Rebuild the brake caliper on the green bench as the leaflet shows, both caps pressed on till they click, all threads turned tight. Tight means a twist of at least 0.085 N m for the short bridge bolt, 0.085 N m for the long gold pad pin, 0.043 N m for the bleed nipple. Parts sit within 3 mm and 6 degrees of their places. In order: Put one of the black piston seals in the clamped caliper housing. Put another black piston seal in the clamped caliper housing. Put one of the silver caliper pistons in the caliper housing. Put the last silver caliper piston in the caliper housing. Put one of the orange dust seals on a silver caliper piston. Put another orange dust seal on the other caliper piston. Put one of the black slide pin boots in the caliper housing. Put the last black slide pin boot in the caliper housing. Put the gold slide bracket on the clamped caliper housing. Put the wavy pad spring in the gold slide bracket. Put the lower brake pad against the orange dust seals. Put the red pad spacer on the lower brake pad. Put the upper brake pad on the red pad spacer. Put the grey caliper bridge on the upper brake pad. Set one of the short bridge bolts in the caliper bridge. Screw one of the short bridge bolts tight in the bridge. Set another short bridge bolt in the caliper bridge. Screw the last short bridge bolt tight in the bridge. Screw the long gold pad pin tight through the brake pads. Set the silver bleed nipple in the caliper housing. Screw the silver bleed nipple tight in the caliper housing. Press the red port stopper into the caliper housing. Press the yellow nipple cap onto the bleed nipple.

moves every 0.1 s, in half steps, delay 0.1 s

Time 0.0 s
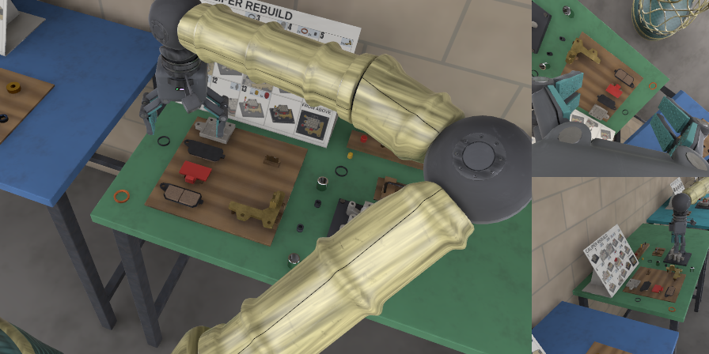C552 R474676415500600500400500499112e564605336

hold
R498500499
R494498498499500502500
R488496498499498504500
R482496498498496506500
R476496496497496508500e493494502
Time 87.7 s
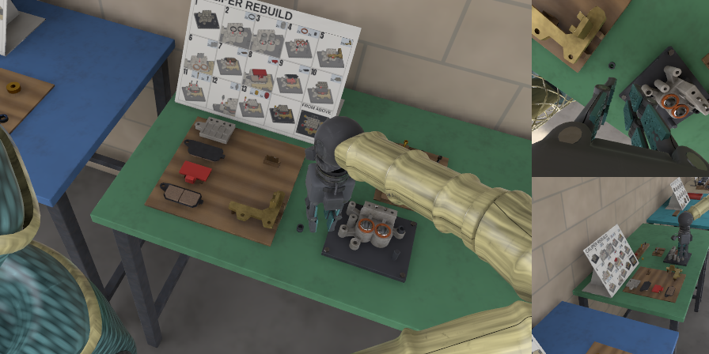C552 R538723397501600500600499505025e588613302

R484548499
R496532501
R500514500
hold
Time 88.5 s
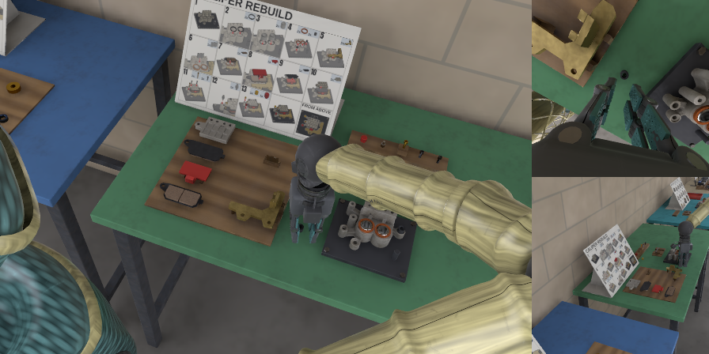C552 R535733399500600500600500501025e587615310

R499520508
R501518498
R499516497
R497510501
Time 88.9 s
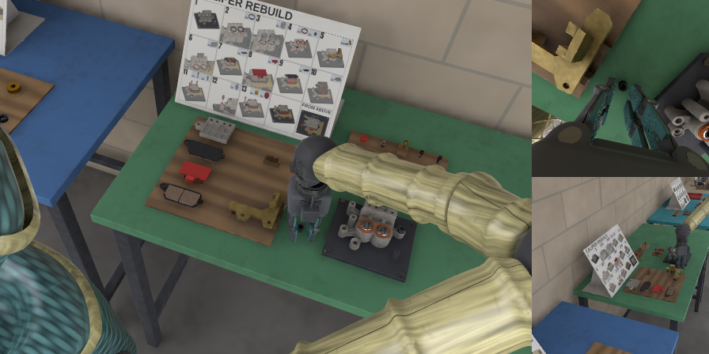C552 R535737400500600500600500501025e587617313

hold
hold
R500498500500500500487
R500500500
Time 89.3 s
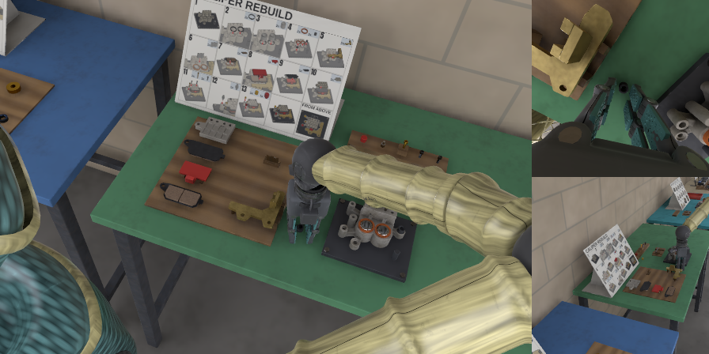C552 R534738401500600500600500501025e587617313

hold
hold
hold
hold
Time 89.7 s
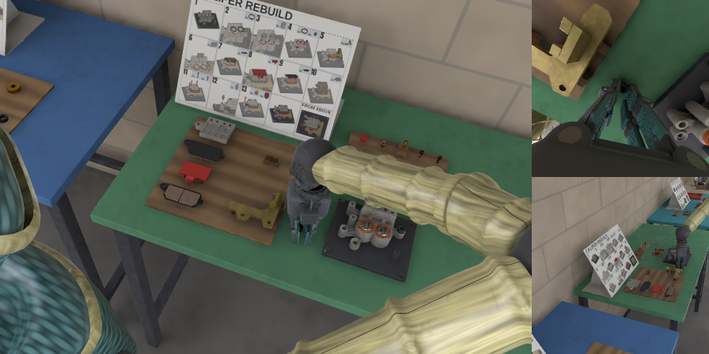C552 R534738401500600500600500501013e587617313

R500490500
R503476499
R515458494
R532446486501506498500
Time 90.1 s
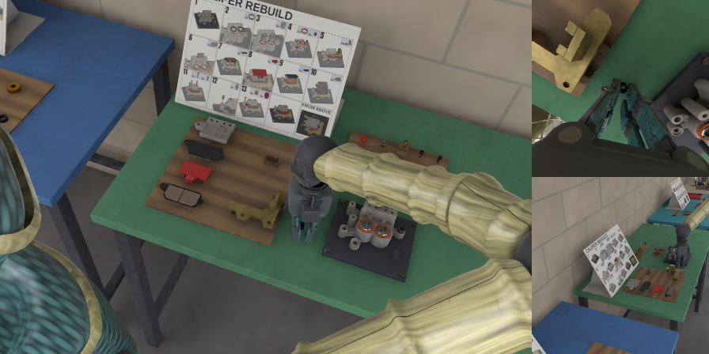C552 R535735400500600500600500501013e587616312

R561452474500522500500
R586466463500538500500
R595480462500542500500
R585488465500536500500
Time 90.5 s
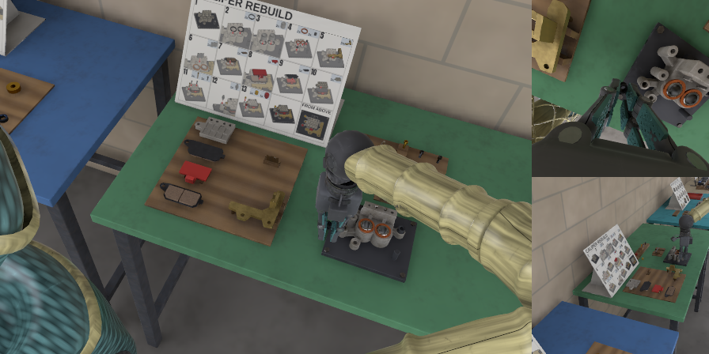C552 R552725393500600501598501479012e591616291

R561500476498524499500
R537510485499514497500
R515510492
hold
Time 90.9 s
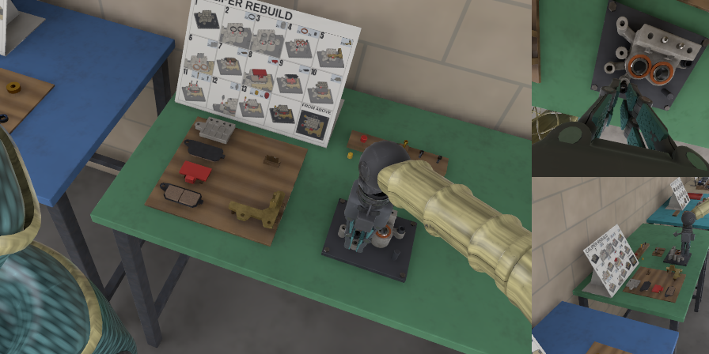C552 R562726389500600500594500467012e593619284

hold
R499500502
hold
hold
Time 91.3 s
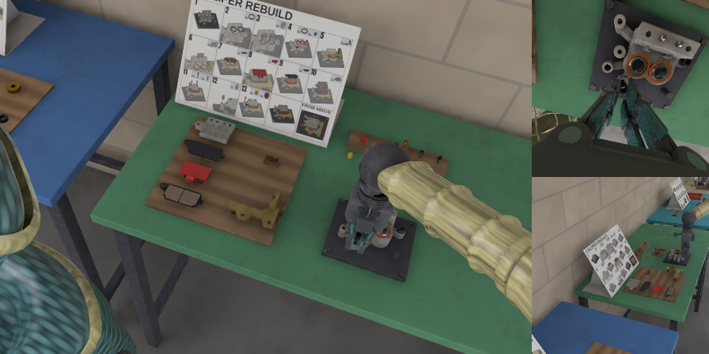C552 R562726389500600500594500467012e593619284

R498500499
R498506499
R499510502
R499512502
R499510502
